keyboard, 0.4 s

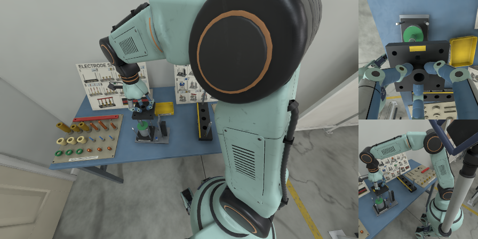R -168 414 366, 2 100 0, 54 -1 84, 24, tips 0 -18 146, 17 10 146, -20 12 147. Base. Head -24 54. Camera 1520, 0 81 58, 100 0 0

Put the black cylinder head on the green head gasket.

> a28 f7 s12 x15 index 0 1 1
